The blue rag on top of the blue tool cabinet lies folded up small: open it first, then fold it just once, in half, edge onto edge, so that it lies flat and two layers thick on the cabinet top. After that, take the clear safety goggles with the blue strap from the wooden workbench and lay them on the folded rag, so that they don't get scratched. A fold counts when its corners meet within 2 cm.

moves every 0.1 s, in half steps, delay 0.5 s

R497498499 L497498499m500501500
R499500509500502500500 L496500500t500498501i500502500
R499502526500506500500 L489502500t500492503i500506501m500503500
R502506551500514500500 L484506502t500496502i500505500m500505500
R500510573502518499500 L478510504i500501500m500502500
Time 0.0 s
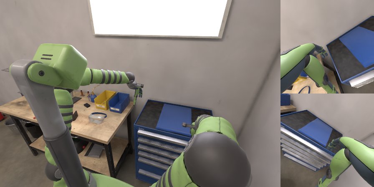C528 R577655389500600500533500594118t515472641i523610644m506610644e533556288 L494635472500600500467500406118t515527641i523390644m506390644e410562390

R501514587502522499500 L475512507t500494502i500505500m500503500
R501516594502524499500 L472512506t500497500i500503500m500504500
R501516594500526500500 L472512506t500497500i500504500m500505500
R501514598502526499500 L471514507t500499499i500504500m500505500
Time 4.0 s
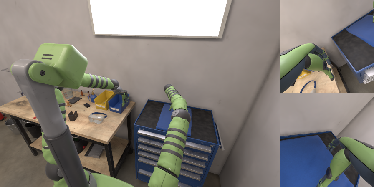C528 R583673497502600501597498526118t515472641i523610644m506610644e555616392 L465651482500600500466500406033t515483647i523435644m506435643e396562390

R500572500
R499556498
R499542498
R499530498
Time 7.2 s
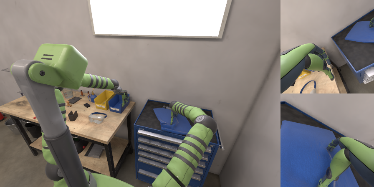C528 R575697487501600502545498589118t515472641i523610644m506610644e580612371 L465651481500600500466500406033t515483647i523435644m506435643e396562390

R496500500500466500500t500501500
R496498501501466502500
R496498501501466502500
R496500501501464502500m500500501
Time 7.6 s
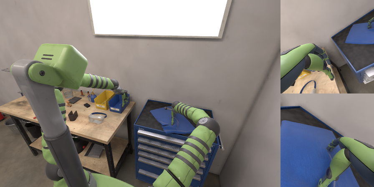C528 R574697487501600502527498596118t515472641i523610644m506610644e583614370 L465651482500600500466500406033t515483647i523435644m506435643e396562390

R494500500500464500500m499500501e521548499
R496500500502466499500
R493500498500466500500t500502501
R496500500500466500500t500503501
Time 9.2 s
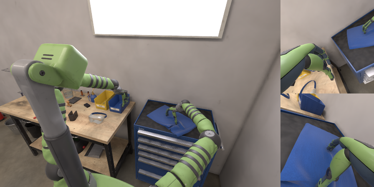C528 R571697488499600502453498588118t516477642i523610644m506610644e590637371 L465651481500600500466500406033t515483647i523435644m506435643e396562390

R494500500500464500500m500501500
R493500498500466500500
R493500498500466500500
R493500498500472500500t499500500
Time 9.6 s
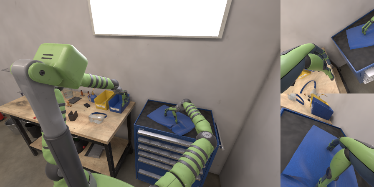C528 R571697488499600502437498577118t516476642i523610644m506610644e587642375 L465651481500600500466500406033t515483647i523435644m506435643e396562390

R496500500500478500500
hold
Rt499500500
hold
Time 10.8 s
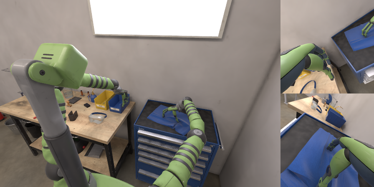C528 R569697489498600501418498557118t515473641i523610644m506610644e579646383 L465651482500600500466500406033t515483647i523435644m506435643e396562390

hold
Rt501499500
R499496496 L501500497t500503499i500497500m500498500
R499484496 L511508500500502500500
R499466496t500503501i500497500m500497500 L527516503500504500500t500503500i500497500m500497500
R503448492500508500500t500506502i500496501m500498500 L550528507500506500500t500505500i500496500m500496500
R508438486500518500500t500514505i500490502m500495501 L568538510500508500500
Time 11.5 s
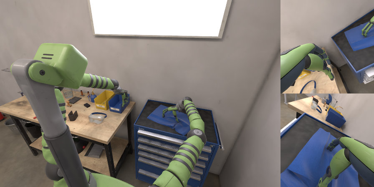C528 R569697489498600501418498557118t515472641i523610644m506610644e579646383 L465651482500600500466500406033t515483647i523435644m506435643e396562390

R517446477497530499500t500504501i500498500m500498500e539468457 L579542511500508500500
R521458471497538499500t500504500i500496499m500493500 L580540513498510501500
R522468468496542500500t500499499i500494499m500496500 L578538513498510501500
R522472468497544499500t500505500i500490500m500494500 L576536514498510501500
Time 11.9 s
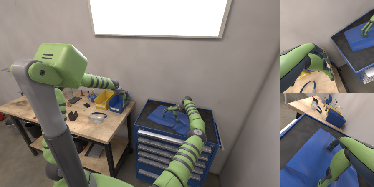C528 R569694489498600501418498557118t516474641i523609644m506609644e579643383 L467652482500600500465499406038t515486646i523432644m506432643e399562392

R521474466496546500500t499506503i500496500m500491500 L573536513498510501500
R521476466497546499500t499509499i500495500m500488500 L573534513498508501500
R521476466497546499500t500506498m500488500 L573534513498508501500
R522476468497546499500t500507498i500491500m500494500 L573534513498508501500
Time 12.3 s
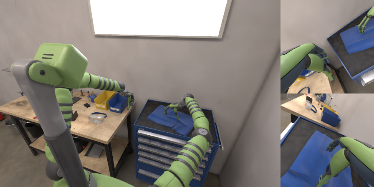C528 R572686485499600500428499569107t515480643i523602644m506603644e586638375 L480659484499600499461499408045t515489646i523429644m506429643e408566399

R522476468495546498500t500506500i500489500m500495500e512448457 L571536513498510501500
R522476468495546498500t500507499i500489500m500493500 L571536513497510499500
R520476469495546498500t500508499i500490500m500489500 L571536513497510499500
R522474468497546499500t500506501m500493500 L573534513497508499500
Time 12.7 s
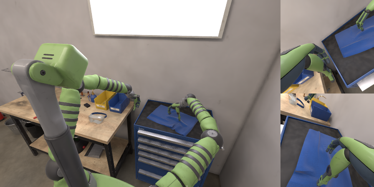C528 R576682480499600498448501585088t515490645i523594644m506592644e592629365 L492665486498600497456497410045t515489646i523429644m506429644e417572405

R522474468497546499500t500509501i500495500m500495500 L571534513500508500500
R522474468497546499500t500511502i500493500m500493500 L573534513500508500500
R520474469497544497500t500511501m500489500 L571534513498510501500
R519476471495540498500t500511501i500494500m500493500 L567532513498508501500
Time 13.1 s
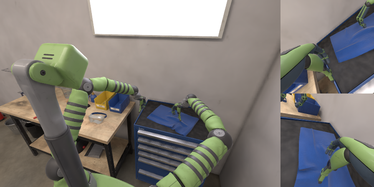C528 R580679475500600496471504596071t515496645i523582644m506583644e594620358 L504671489497600496451495413045t515489646i523429644m506429644e426579411

R517480477497532499500t500509500i500494499m500494499 L553526510498506501500
R513484482497524499500t500504500i500494500m500497500e492480490 L539518507500504500500
R506490487i500498499 L520510503
Rt500510501i499493498m500495499
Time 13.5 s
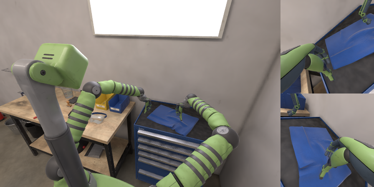C528 R584675470499600494496506600052t515506646i523573644m506574644e592609352 L516677491497600495447494415045t515489646i523429644m506429644e434587416

Rt500504500i500498499m500499499
Rt500510501i500494499m500497499
Rt500495500i501502502m500502501
hold
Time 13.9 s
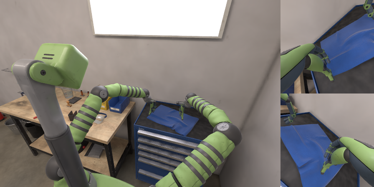C528 R587673467499600493514507599035t515516647i523566644m506566644e590604350 L525681493496600494445493417045t515489646i523429644m506429644e440594419

Rt500494499
hold
R496498500 L496496500
R494498500
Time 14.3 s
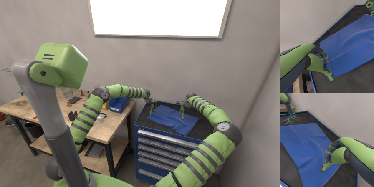C528 R587672466499600492516508598023t515523647i523561642m506563643e590604350 L526681493496600494444493417045t515489646i523429644m506429643e441594419

hold
hold
hold
hold
L497510497
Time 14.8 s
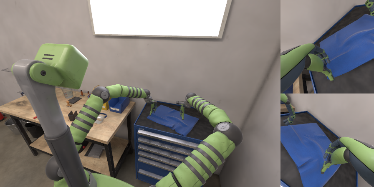C528 R587672466499600492516508598032t515517647i523564644m506565644e590604350 L525681493496600494444493417045t515489646i523429644m506429644e440594419

L499526496502502499500
L499548496503502497500
L499562498
L499564496503500497500
L499558496
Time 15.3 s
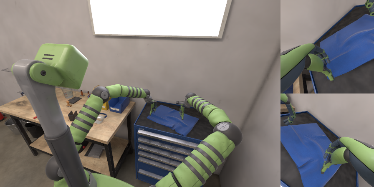C528 R586672466499600492516508598032t515517647i523564644m506565644e590604350 L525681493496600494444493417045t515489646i523429644m506429644e440594419

L499544496
L497534499
L497520499
hold
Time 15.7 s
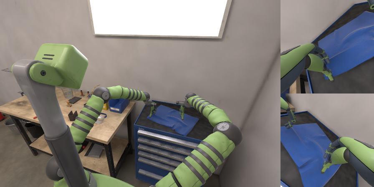C528 R586672466499600492516508598032t515517647i523564644m506565644e590604350 L526690493497600496444495418045t515489646i523429644m506429644e442596420

hold
hold
hold
Lt500495500i500504501m500504501
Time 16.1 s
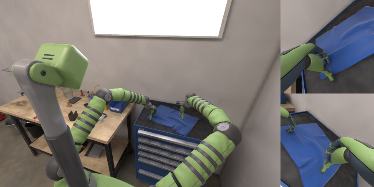C528 R586672466499600492516508598032t515517647i523564644m506565644e590604350 L526696493498600496444496417044t515489646i523430643m506430643e444598420

hold
Li500504500m500504500
Lt500495500i500505500m500505500
Lt500495500i500505500m500505500
Lt500495500m500504500
Lt500495500i500504500m500505500
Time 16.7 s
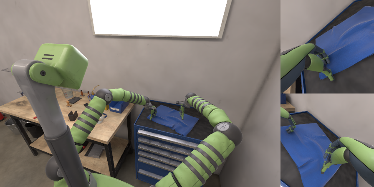C528 R586672466499600492516508598032t515517647i523564644m506565644e590604350 L526696493498600497444496417040t515487646i523431644m506432644e444598420

Lt500495500i500504500
Lt500495500i500504500m500504500
Lt500495500i500505500m500505500
Lt500495500i500505500
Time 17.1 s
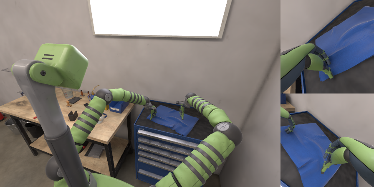C528 R586672466499600492516508598032t515517647i523564644m506565644e590604350 L526696493498600497444496417028t515481647i523437644m506438643e444598420

Lt499500500i500505500m500505500
Li500506500m500505500
Li500500499m500505500
Lm500506499
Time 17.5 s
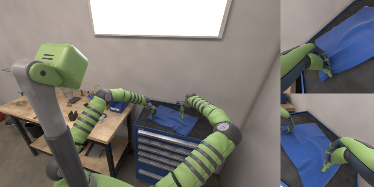C528 R586672466499600492516508598032t515517647i523564644m506565644e590604350 L526696493498600497444496417021t515478647i523440644m506442643e444598420

Lt501500500m500506499
Lt501494500i499505499m500502498
Lt501482500i498512497m500505497
Lt502470499i497517494m500508496
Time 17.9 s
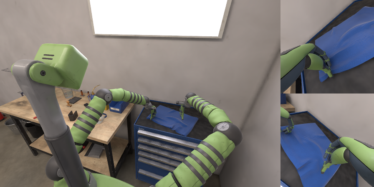C528 R586672466499600492516508598032t515517647i523564644m506565644e590604350 L526696493498600497444496417019t514479647i523444644m506446644e444598420

Lt502469498i498515494m500509496
Lt502472497i498513495m499509497
Lm499509497
Li498512495
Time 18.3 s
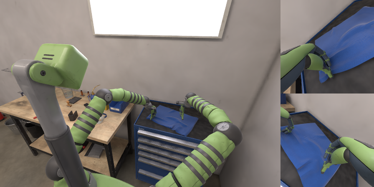C528 R586672466499600492516508598032t515517647i523564644m506565644e590604350 L526696493498600497444496417017t515479647i523446643m506449643e444598420

Lt503474496
L492500495
L486490486t503473496m500510497
L477476474t503472496i497512495
L472464461500496500500m500511496
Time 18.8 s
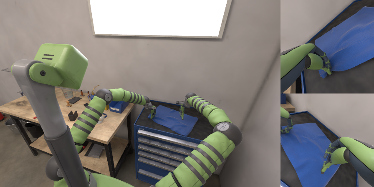C528 R586672466499600492516508598032t515517647i523564644m506565644e590604350 L526696493498600497444496417000t514469647i522455641m506452642e444598420

L467460448500492500500i497512494e481444462
L466468432500484500500t503471496i497512494m499511495e494436445
L461482421500476500500
L462494412500472500500
L464500411500468500500
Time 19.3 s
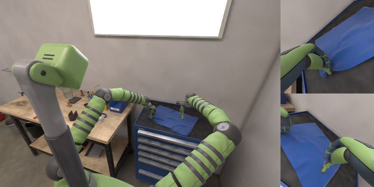C528 R586673467499600492516508598032t515517647i523564644m506565644e590604350 L524695491498600496444496417000t514469647i522456641m506453643e442594418

L462502412499468503500
L466502421499470503500
L471500436501476502500
L479500457500484500500
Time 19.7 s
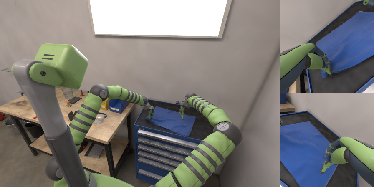C528 R586672466499600492516508598032t515517647i523564644m506565644e590604350 L519690480499600496451496413000t514468647i521456641m507453644e443583407

L488500475
hold
L496500495
hold
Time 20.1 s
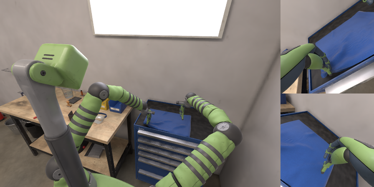C528 R586672466499600492516508598032t515517647i523564644m506565644e590604350 L514691467499600496467496406000t514468647i521456641m507453644e448576393

hold
hold
hold
L497508497
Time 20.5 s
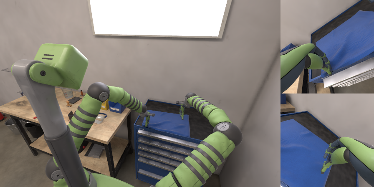C528 R586672467499600492516508598032t515517647i523564644m506565644e590604350 L512691463499600496472496404000t514468647i521456641m507453644e448574390

L497516497
L497516497t503480497i500507496m499506496
L497510497t502495499i501496500m499497498
Lt501505499i502489502m500491500
Lt501507500i501488503m500491501
Lt500508500i501490502m500493501
Lt500504500i500497501m500498500
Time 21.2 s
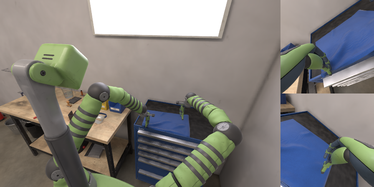C528 R586672466499600492516508598032t515517647i523564644m506565644e590604350 L512692462499600496472495404000t514468647i521456641m507453644e450575389

Lt500501500
Lt500503500i500498500m500498500
Lt500509500i500492500m500492500
Lt500510500i500491500m500491500
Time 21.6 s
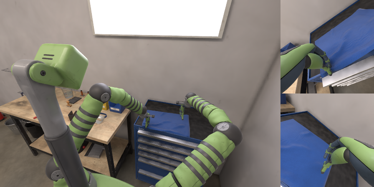C528 R586672466499600492516508598032t515517647i523564644m506565644e590604350 L512694462499600496472495404013t515473646i523444644m506444644e450575389

hold
hold
hold
L497496499t500501500i500499500m500499500
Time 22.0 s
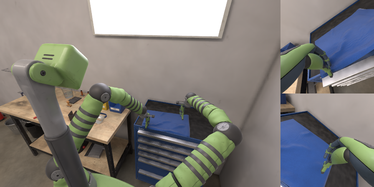C528 R586672466499600492516508598032t515517647i523564644m506565644e590604350 L512693462499600496472495404022t515478647i523440644m506440644e450575389

R491498505 L496482500
R483500513 L490464502t500502500i500498500m500498500
R463502527500502500500 L476438509
R444504538 L457422521t500501500i500500499
R421508551 L428424536
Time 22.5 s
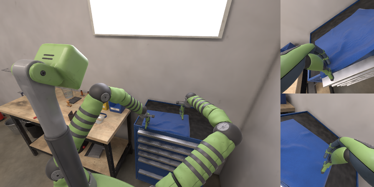C528 R586672466499600492516508598032t515517647i523564644m506565644e590604350 L512693462499600496472495404036t515485646i523433644m506433644e450575389

R406512557500502500500e462514568 L404438551498502501500t500499500i500501500
R397514561500504500500e457516572 L390452559t500496501i500503500m500501500
R393516562e453518573 L383460564498504501500t500498500i500501500m500502500
R391514563502504499500e447518576 L381462564t500496500i500502499
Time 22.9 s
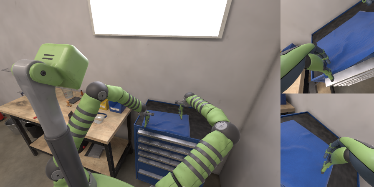C528 R582673470498600492516508598032t515517647i523564644m506565644e588604354 L509686464499600496472496404040t515487646i523432644m506432644e444572390

R392516560502504499500e443520575 L381462564498504501500t500500499i500499500
R392516560e437522575 L381460564i500500501
R392516560500504500500e432526575 L381460564498502501500t500501500i500499501
R392514560500504500500e428528575 L383460564498502501500i500501500m500501500
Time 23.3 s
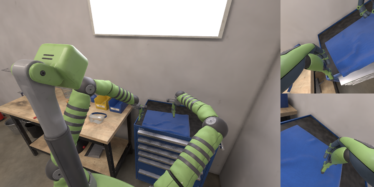C528 R567675480498600492518508598032t515517647i523564644m506565644e582606365 L494677473499600495471495404036t515484647i523434644m506432644e429568394

R392514560e423530574 L385460563498502501500
R398514558502504499500e422532570 L389462562498502501500m500501500
R405514555 L395464557498502501500
R425512544 L415472545
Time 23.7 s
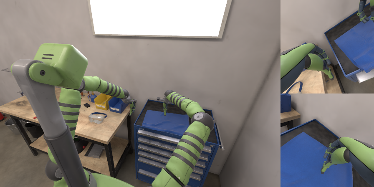C528 R550678490498600492520508598032t515517647i523564644m506565644e572609377 L475671483498600494469494405034t515483647i523434644m506433644e413567398

R444508532500502500500 L436478533500502500500
R466502517 L463486516
R485500506 L483492506
hold
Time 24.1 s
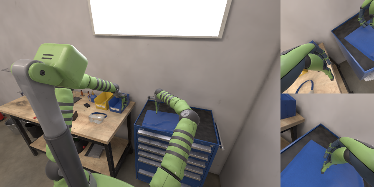C528 R534681500498600492522508597032t515517647i523564644m506565644e560614388 L457665494498600493468493406034t515484647i523435644m506435644e401568401

hold
hold
hold
hold
